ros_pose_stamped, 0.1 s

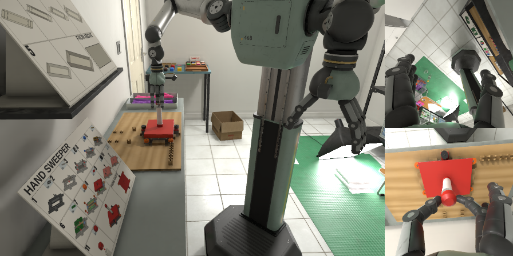R 270 -461 1005, 2 3 -100, 69 72 4, 26, tips 0 -22 144, 23 81 144, 0 21 146, -23 78 145. L 455 359 1158, 0 0 -100, 0 -100 0, 126, tips 0 76 145, 23 -74 147, 0 -74 147, -23 -74 147. Base. Camera 1032 502 1400, -66 -63 -41, -69 72 0
right_pose: {position: {x: 0.2704, y: -0.4615, z: 1.0053}, orientation: {x: 0.372, y: 0.928, z: 0.017, w: 0.006}}
right_gripper: {position: 0.0256}
right_thumb: {thumb_x: 0.0000, thumb_y: -0.0224, thumb_z: 0.1444}
right_index: {index_x: 0.0230, index_y: 0.0812, index_z: 0.1441}
right_middle: {middle_x: 0.0000, middle_y: 0.0209, middle_z: 0.1461}
right_ring: {ring_x: -0.0230, ring_y: 0.0775, ring_z: 0.1448}
left_pose: {position: {x: 0.4549, y: 0.3589, z: 1.1585}, orientation: {x: 1.000, y: 0.000, z: -0.001, w: 0.000}}
left_gripper: {position: 0.1261}
left_thumb: {thumb_x: 0.0000, thumb_y: 0.0757, thumb_z: 0.1449}
left_index: {index_x: 0.0230, index_y: -0.0741, index_z: 0.1465}
left_middle: {middle_x: 0.0000, middle_y: -0.0741, middle_z: 0.1465}
left_ring: {ring_x: -0.0230, ring_y: -0.0741, ring_z: 0.1465}
base: {forward: 0.0000, left: 0.0000, turn_left: 0.000}

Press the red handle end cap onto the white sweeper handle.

right_pose: {position: {x: 0.2704, y: -0.4616, z: 1.0052}, orientation: {x: 0.372, y: 0.928, z: 0.017, w: 0.005}}
right_gripper: {position: 0.0106}
right_thumb: {thumb_x: 0.0000, thumb_y: -0.0061, thumb_z: 0.1387}
right_index: {index_x: 0.0230, index_y: 0.0808, index_z: 0.1443}
right_middle: {middle_x: 0.0000, middle_y: -0.0032, middle_z: 0.1362}
right_ring: {ring_x: -0.0230, ring_y: 0.0776, ring_z: 0.1447}
left_pose: {position: {x: 0.4550, y: 0.3590, z: 1.1585}, orientation: {x: 1.000, y: 0.000, z: -0.001, w: 0.001}}
